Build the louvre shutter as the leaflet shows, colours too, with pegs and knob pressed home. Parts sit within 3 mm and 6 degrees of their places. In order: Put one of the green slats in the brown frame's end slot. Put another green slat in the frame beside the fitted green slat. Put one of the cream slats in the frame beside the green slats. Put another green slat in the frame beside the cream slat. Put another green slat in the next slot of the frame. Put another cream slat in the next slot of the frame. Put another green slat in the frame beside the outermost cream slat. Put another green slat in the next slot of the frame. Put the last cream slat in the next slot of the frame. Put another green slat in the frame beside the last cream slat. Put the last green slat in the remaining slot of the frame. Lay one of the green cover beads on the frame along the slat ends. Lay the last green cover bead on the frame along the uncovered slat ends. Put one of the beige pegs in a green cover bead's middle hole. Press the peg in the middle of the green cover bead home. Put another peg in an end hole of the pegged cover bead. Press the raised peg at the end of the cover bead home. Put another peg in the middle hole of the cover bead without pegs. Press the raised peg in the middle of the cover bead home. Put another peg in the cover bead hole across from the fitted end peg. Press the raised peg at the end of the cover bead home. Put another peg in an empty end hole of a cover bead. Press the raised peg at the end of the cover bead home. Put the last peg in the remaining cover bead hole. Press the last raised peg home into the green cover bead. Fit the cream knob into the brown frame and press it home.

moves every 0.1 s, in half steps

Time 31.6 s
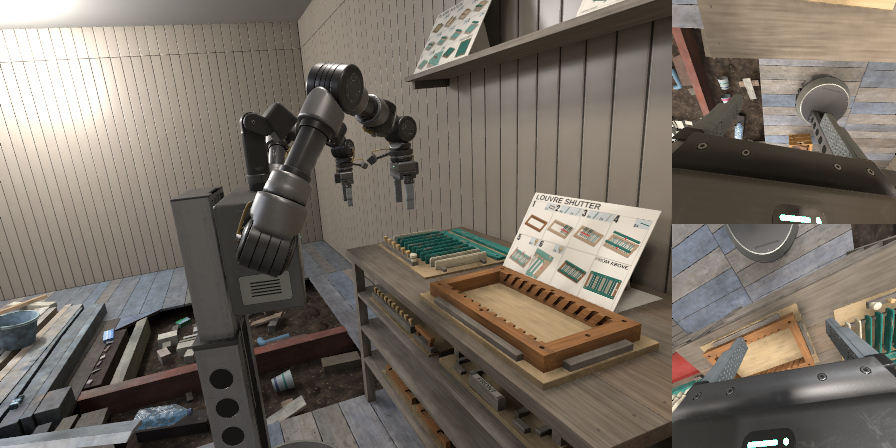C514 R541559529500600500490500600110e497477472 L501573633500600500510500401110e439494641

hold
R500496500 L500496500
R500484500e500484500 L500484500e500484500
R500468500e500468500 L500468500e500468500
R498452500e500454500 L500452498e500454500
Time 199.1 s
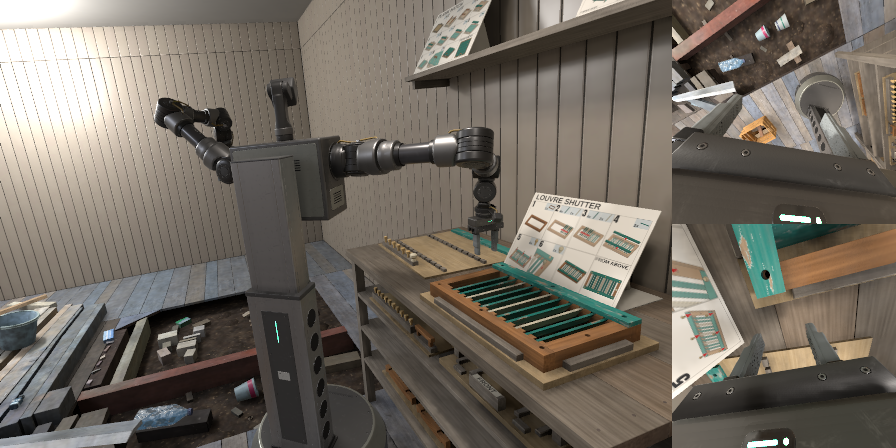C514 R615616567500600500404500471059e589522518 L364544708500600500592500462110e328465658

B500500516
B500500534
R500500504 L496500500 B500500551
R498498504498498500500 B500500562
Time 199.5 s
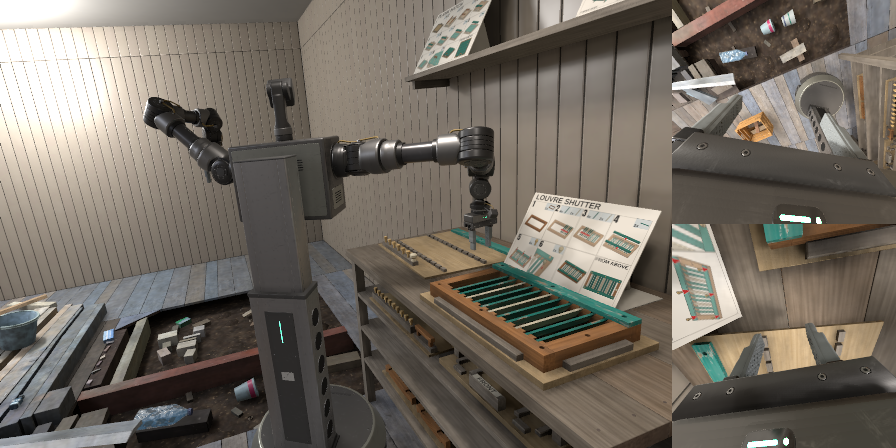C514 R616617586500600501408500460059e594522530 L351544698500600500596500472110e322465647

R498498504 B500500567
L498500498 B500500567
L500500498 B500500563
B500500553
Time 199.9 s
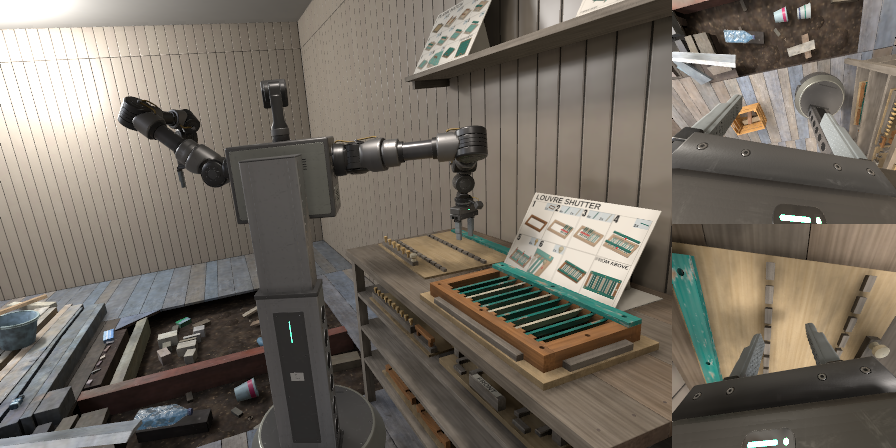C514 R613616614500600500417500445059e602522561 L333544680500600500599500489110e311465622

B500500537
R500500498 L502500502 B500500518
R502500496
L504498502
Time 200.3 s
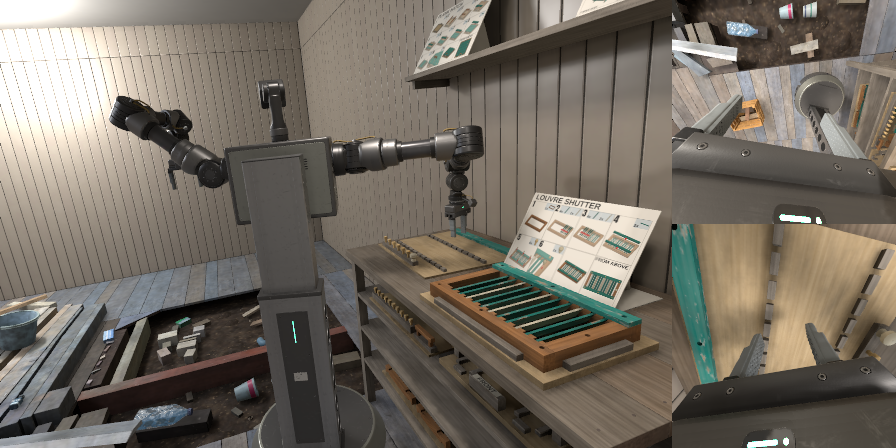C514 R610616626500600500421500439059e603522572 L326544672500600500600500496110e309465612

hold
hold
R498500500
hold
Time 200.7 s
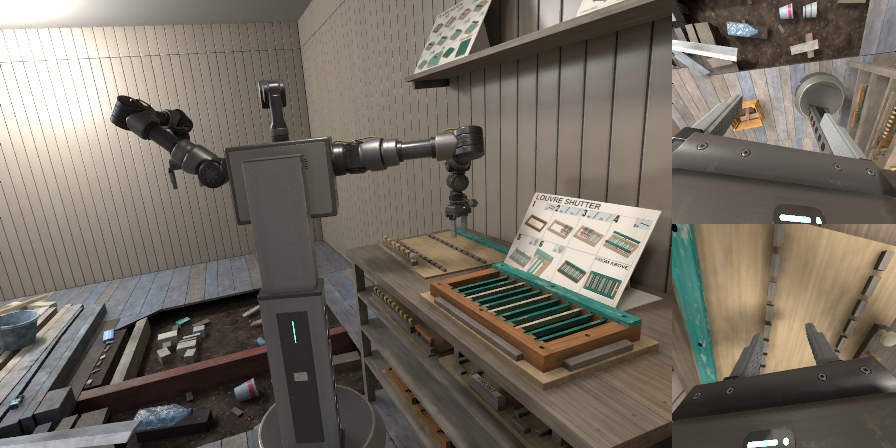C514 R610616625500600500421500439059e603522571 L327544673500600500600500495110e309465613

hold
hold
R514500518500504500500
R530500537500508500500
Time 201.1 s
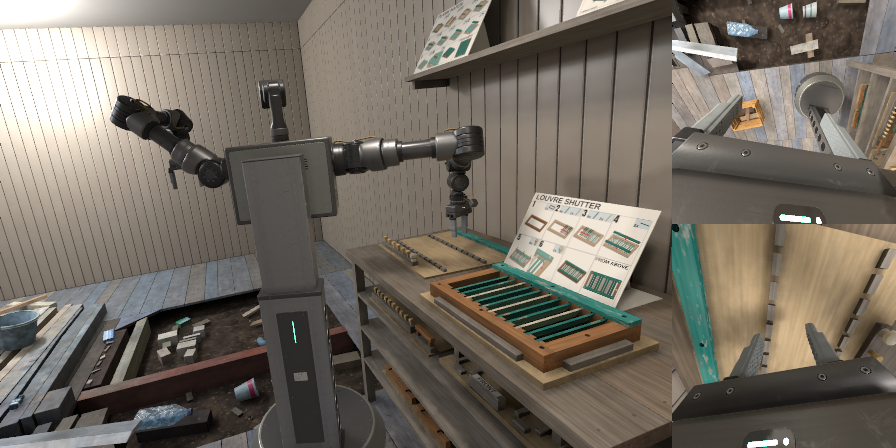C514 R611616626500600500420500440059e603522572 L327544672500600500600500495110e309465613

R550500563500514500500
R564502579500520500500
R573502590500526500500
R577500592500530500500
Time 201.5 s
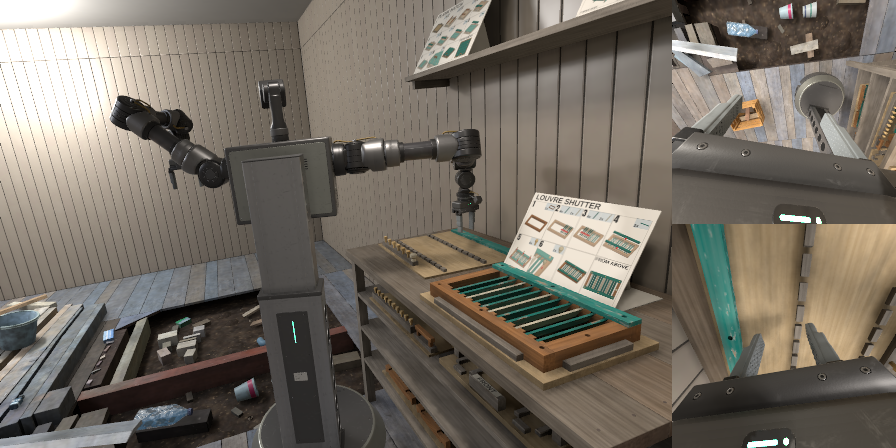C514 R624617642500600500412500452059e606525587 L327544673500600500600500495110e309465613

R575500590500532500500
R573500590500532498500
R570500587500528498500
R564504579500522498500
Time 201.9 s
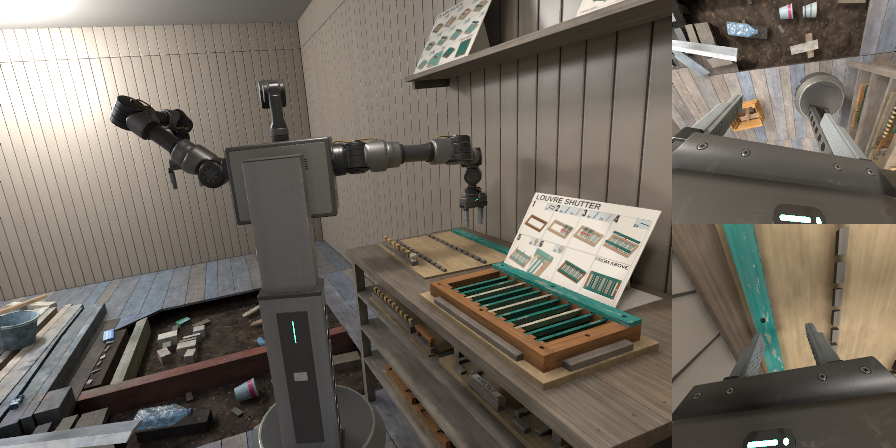C514 R638617659499600500404499470059e606529609 L327544673500600500600500495110e309465613

R552518563500516498500
R540536546500510498500
R523552526
R515558514500502498500
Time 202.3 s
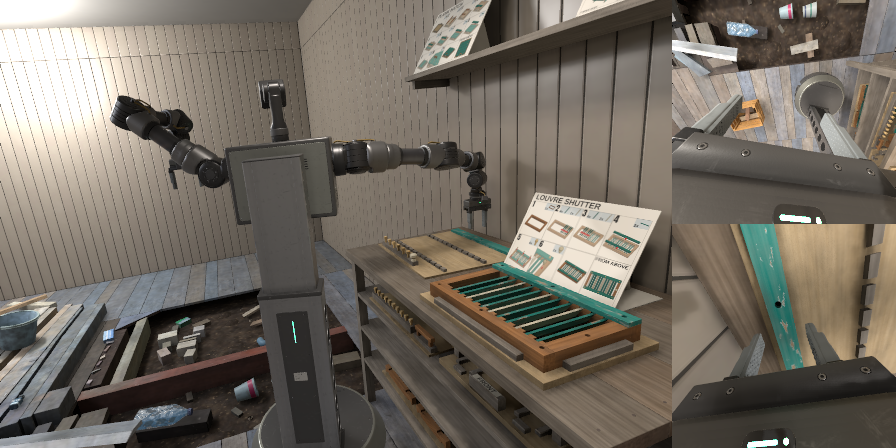C514 R644624668499600500403499476059e600536630 L327544673500600500600500495110e309465613

R508548503
R504530500
R500516500e500504502
hold
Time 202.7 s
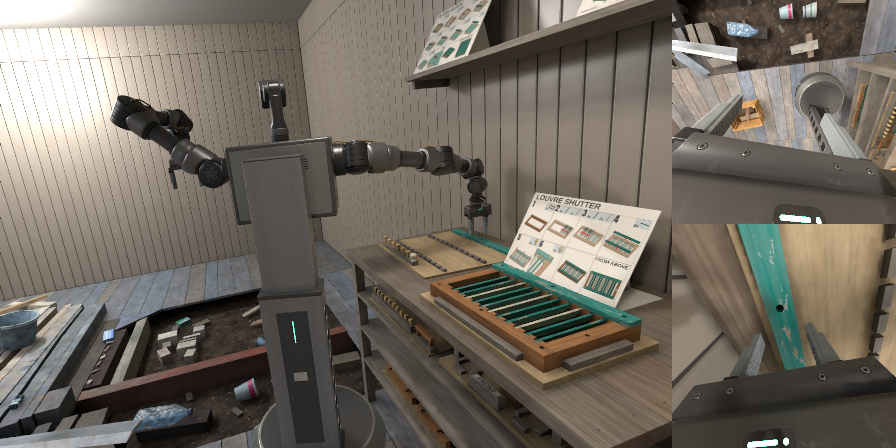C514 R645630668500600500403500476059e598540634 L327544673500600500600500495110e309465613

R500502500
hold
hold
hold
R500518498
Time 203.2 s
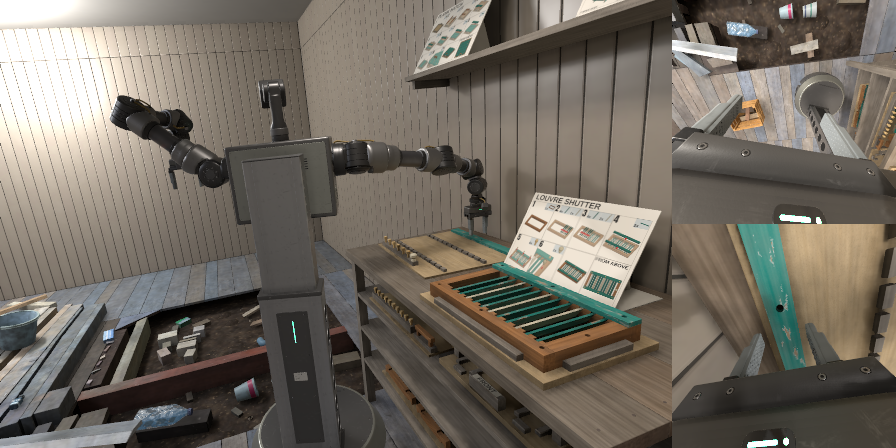C514 R645630668500600500403500477059e598540634 L327544673500600500600500495110e309465613

R500534498
R500540500
R500532502
R500518500
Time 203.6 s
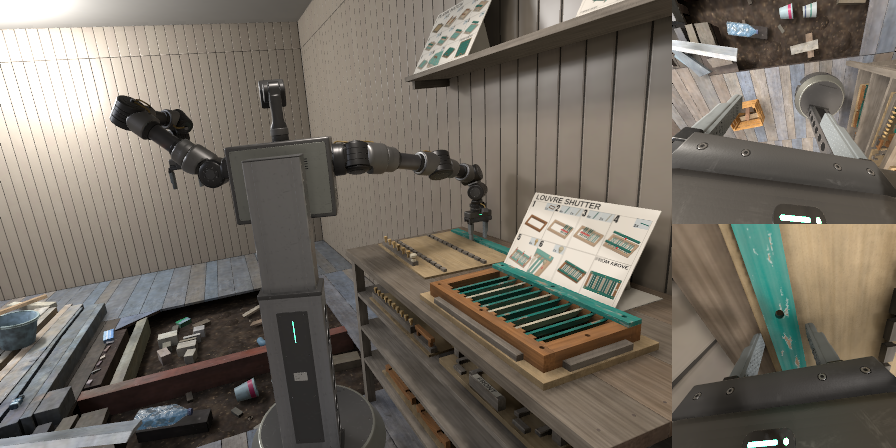C514 R645637668500600500403500476059e595545638 L327544673500600500600500495110e309465613

hold
hold
R500500500500498500460
R500500500500498500460
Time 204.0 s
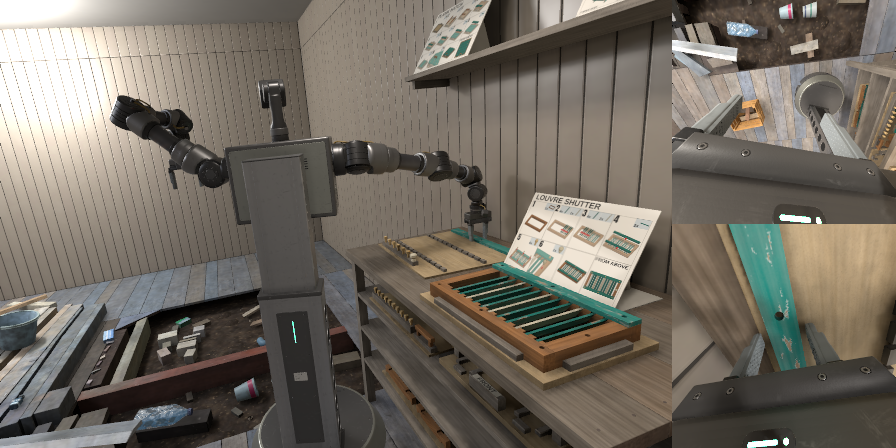C514 R645637668500600500403500476058e595546638 L327544672500600500600500495110e309465613

R500500500500500500460
R500500500500500500460
R500500500500500500490
R500500500500500500490
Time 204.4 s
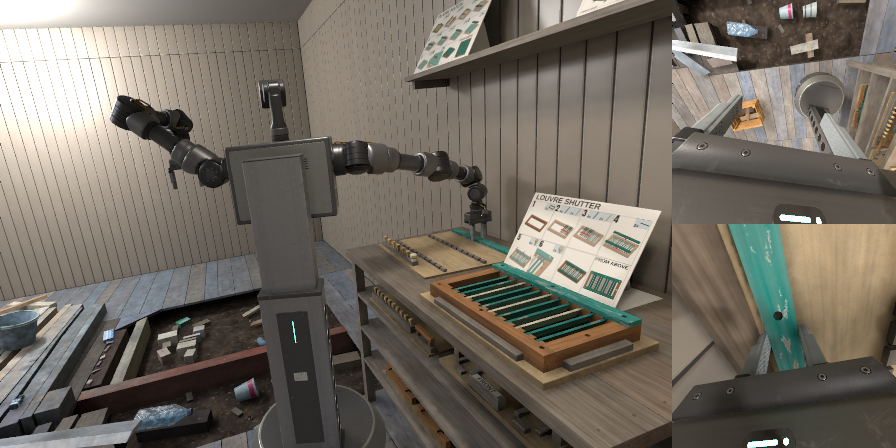C514 R645638668500600500403500476040e595546638 L327544673500600500600500495110e309465613

R500496500500500500490
R500480500
R500458500
R498428498
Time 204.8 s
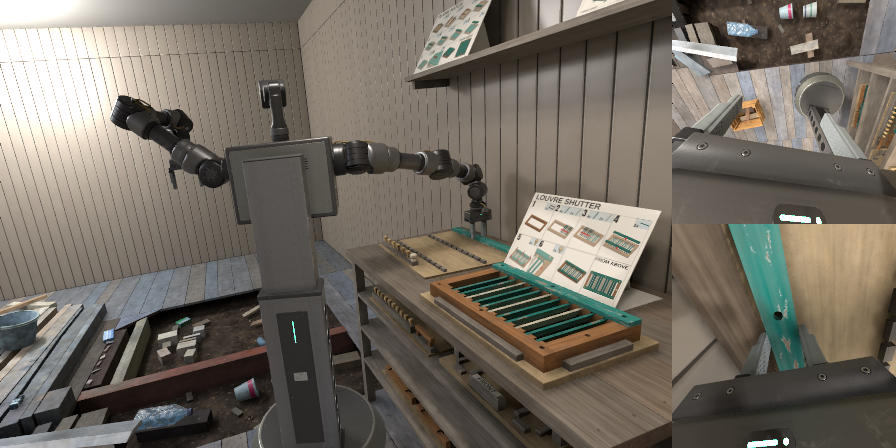C514 R645634668500600500403500476040e596543636 L327544673500600500600500495110e309465613

R494410495
R483416492
R467440487
R442466476
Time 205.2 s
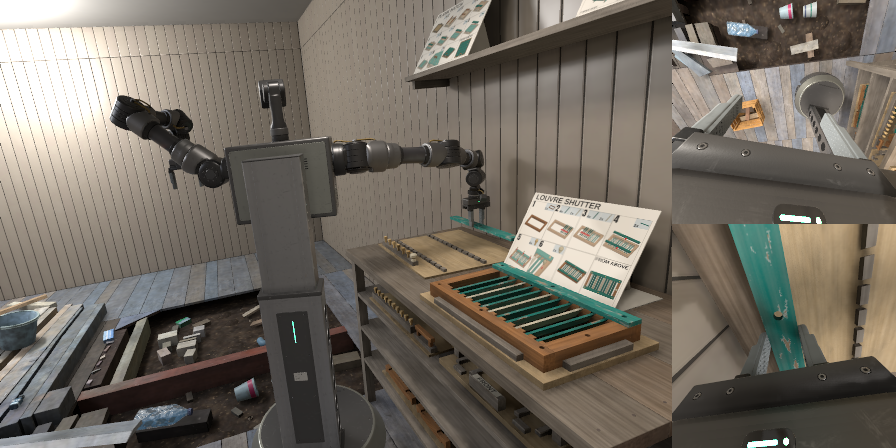C514 R642619667500600500403500476040e602533625 L327544673500600500600500495110e309465613

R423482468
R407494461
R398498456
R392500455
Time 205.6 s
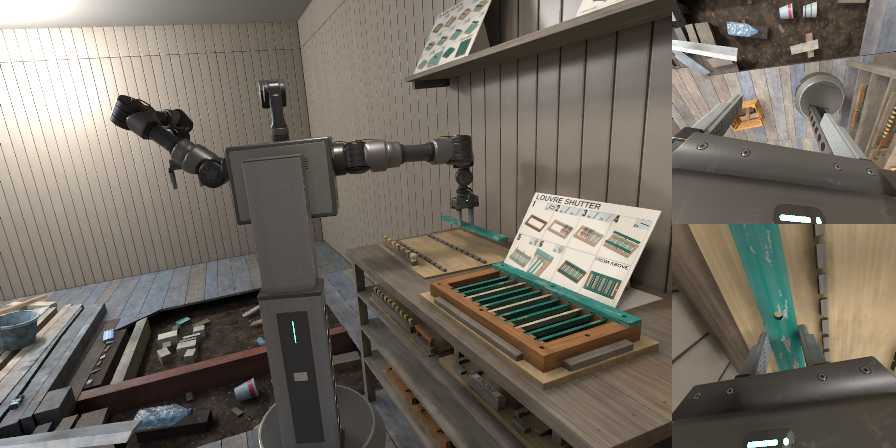C514 R626617660501600500403501476040e606529606 L327544673500600500600500495110e309465613

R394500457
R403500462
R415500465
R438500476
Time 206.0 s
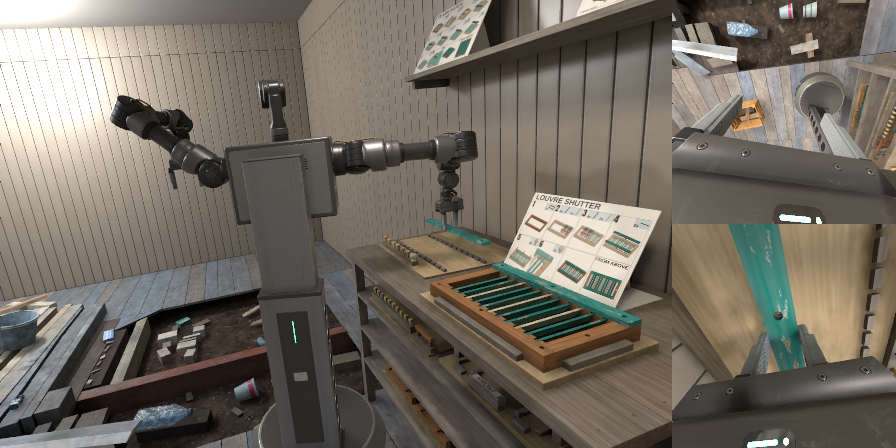C514 R607617652501600501403501476040e606526596 L327544673500600500600500495110e309465613

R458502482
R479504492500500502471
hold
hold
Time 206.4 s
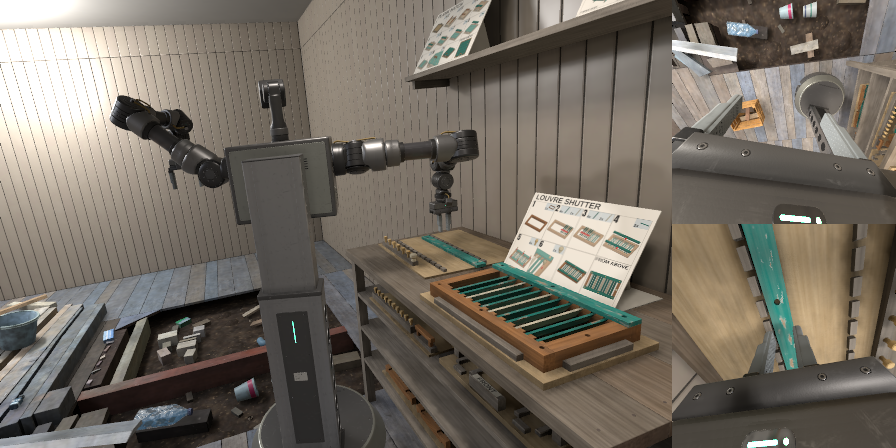C514 R602617650500600501403500476018e606525594 L327544673500600500600500495110e309465613

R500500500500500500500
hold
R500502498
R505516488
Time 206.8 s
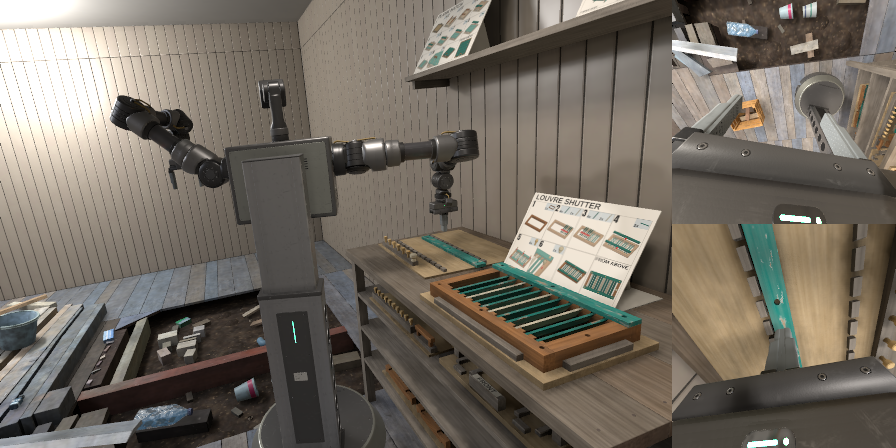C514 R602617650500600501403500476000e606525594 L327544673500600500600500495110e309465613

R512536477
R517552472
R517558470
R510554479500498500500
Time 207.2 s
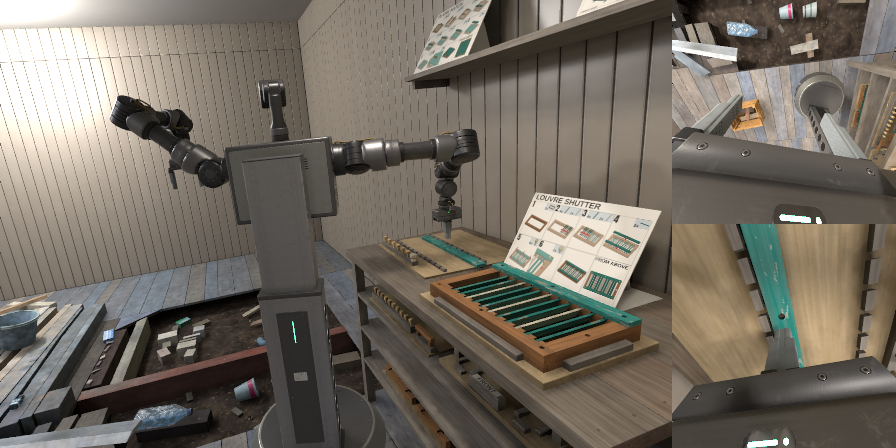C514 R605626645500600500403500476000e606526593 L327544673500600500600500495110e309465613

R505546488
R500534496
R500524498
R500514500
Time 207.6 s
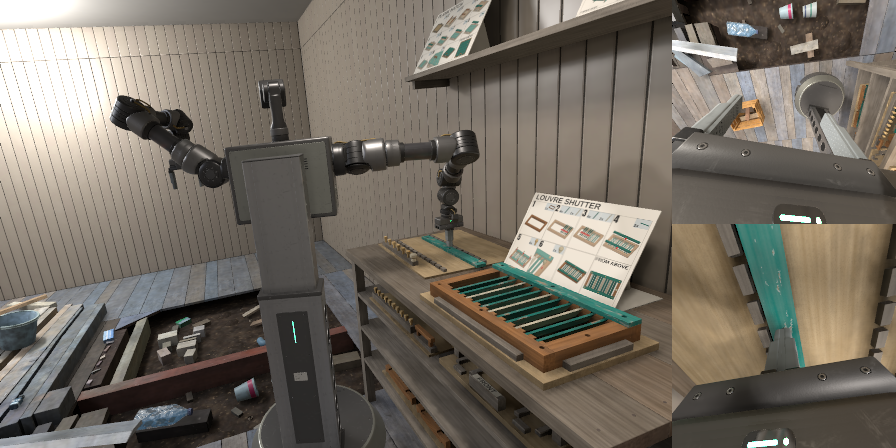C514 R605634643500600500403500475000e606527594 L327544673500600500600500495110e309465613

R500510500
hold
hold
hold
hold
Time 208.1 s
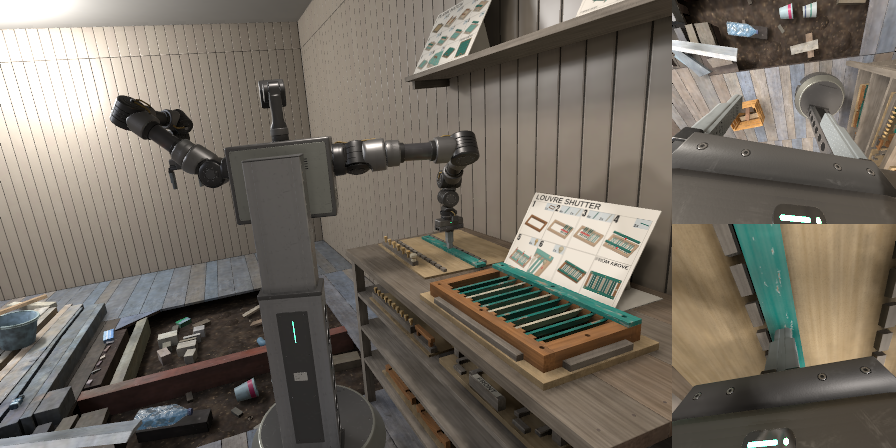C514 R605635643500600500403500475000e606527595 L327544673500600500600500495110e309465613

R500500500
R500502500
R496504500
R490504497
R486504497
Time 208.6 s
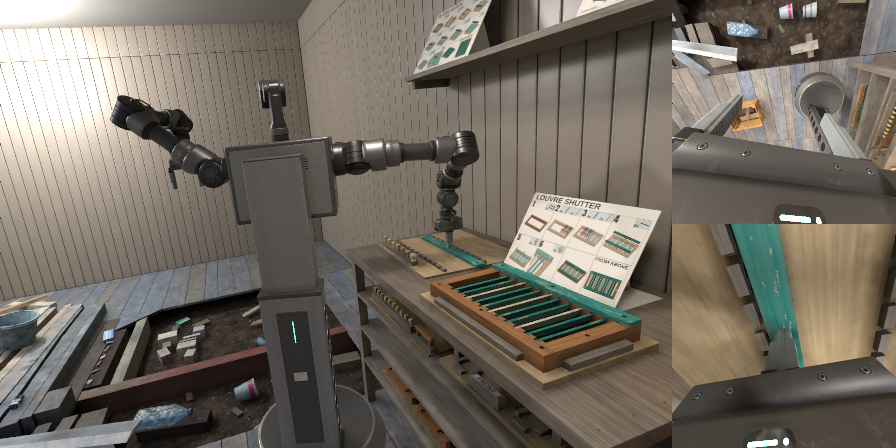C514 R604635643500600500403500475000e606527595 L327544673500600500600500495110e309465613

R484504496
R484504496
R486502497
R486504495
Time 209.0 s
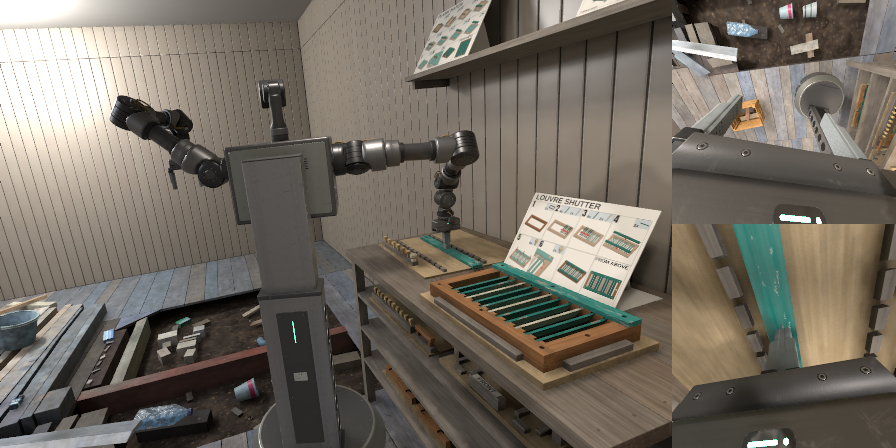C514 R602635643500600500403500475000e606527595 L327544673500600500600500495110e309465613

R486504495
R488504497
hold
hold
hold
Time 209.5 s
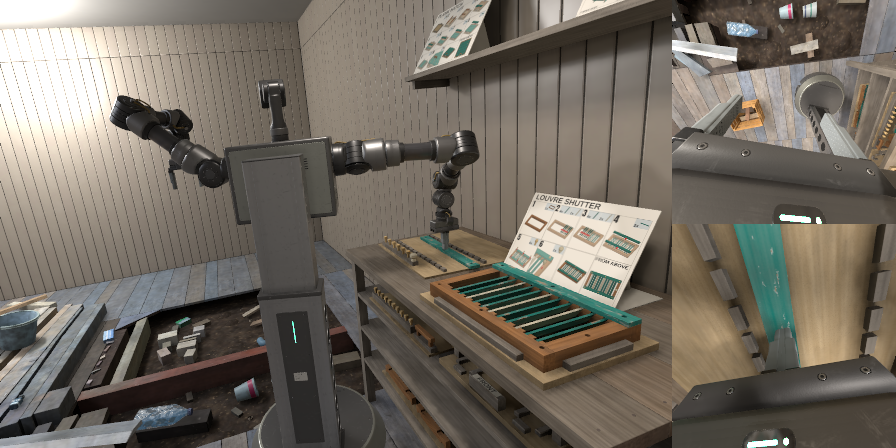C514 R600635642500600500403500475000e606527595 L327544672500600500600500495110e309465613

R500488502500500500510
R499472508500500500540
R498468522500504500500
R495478534498508502540
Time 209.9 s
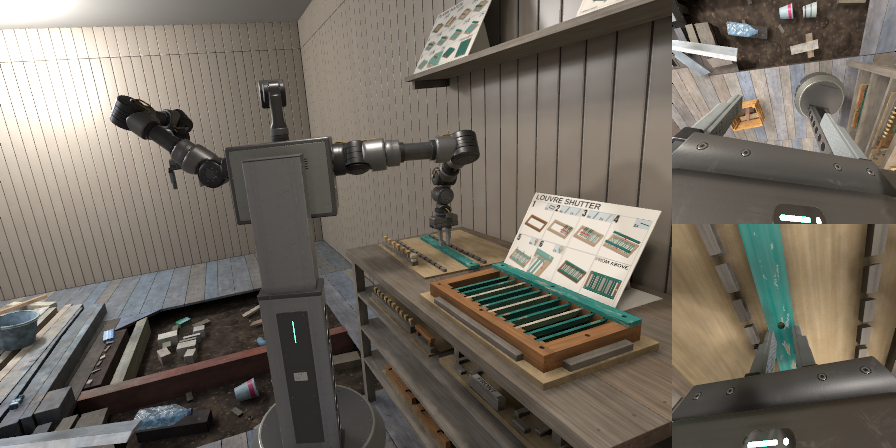C514 R600631644500600500403500477031e606527594 L327544672500600500600500495110e309465613

R494490536498508502528
R497496530500506500516
R500500516
R501500508
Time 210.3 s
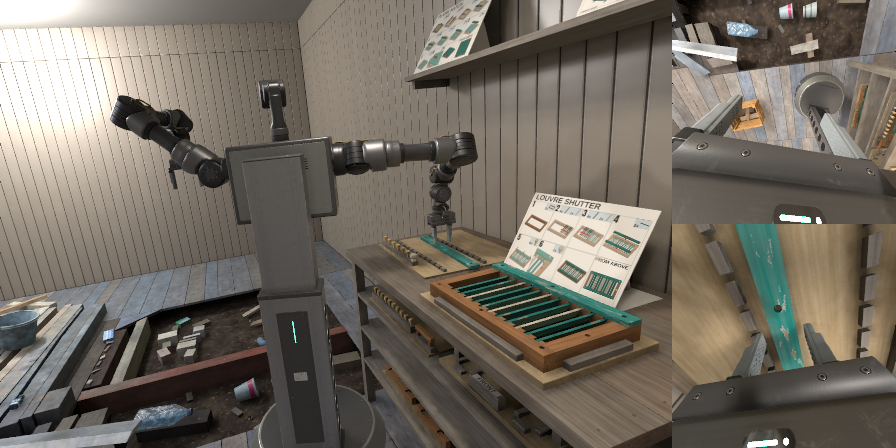C514 R599630650500600500402500480054e606528598 L327544673500600500600500495110e309465613

hold
hold
hold
hold
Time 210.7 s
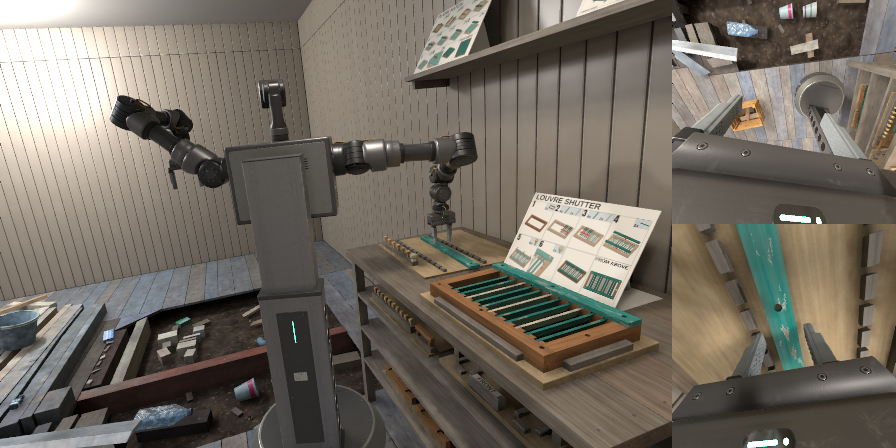C514 R599630650500600500402500480054e606528599 L327544673500600500600500495110e309465613

R500518500
R498534500
R498540498
R498532500
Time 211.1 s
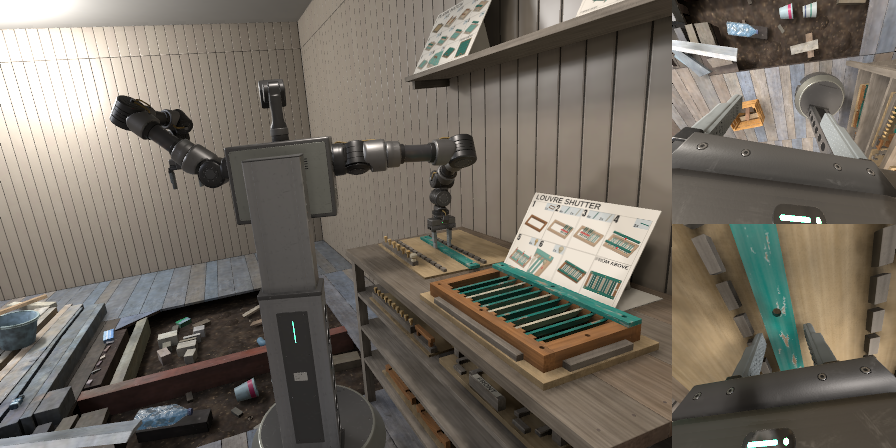C514 R599635650500600500402500480054e606530601 L327544672500600500600500495110e309465613

R500518500
hold
hold
R500500500500500500460
R500500500500500500460
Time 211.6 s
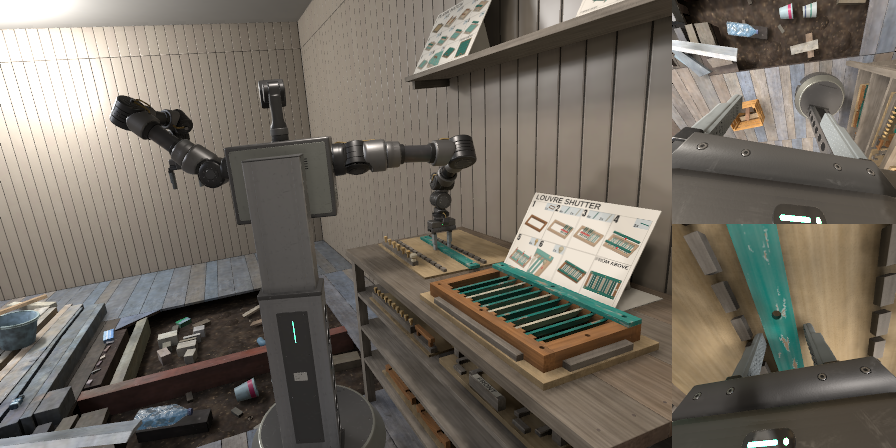C514 R599637650500600500402500480054e606531602 L327544672500600500600500495110e309465613

R500500500500500500460
hold
R498500500500500502460
hold
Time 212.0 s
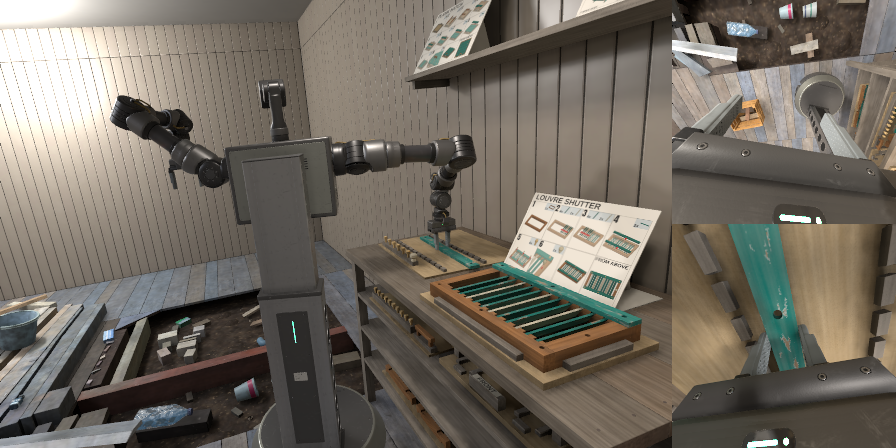C514 R599638650500600500402500480040e606531602 L327544673500600500600500495110e309465613

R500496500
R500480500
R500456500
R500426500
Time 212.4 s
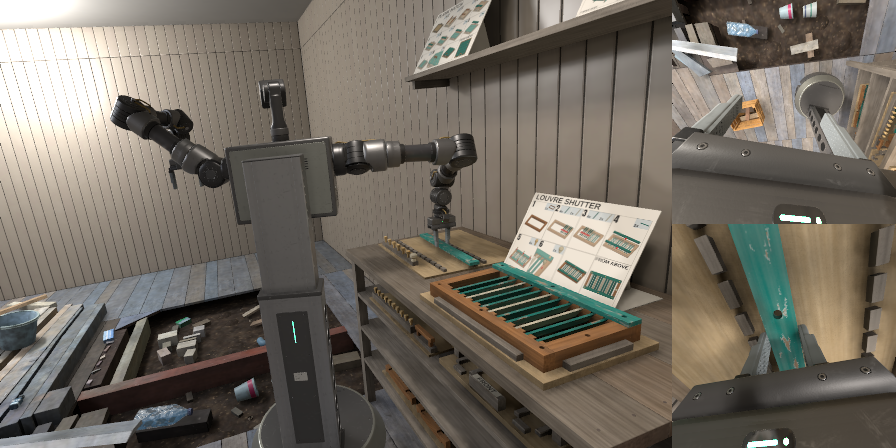C514 R599632650499600500402499480040e606530600 L327544673500600500600500495110e309465613

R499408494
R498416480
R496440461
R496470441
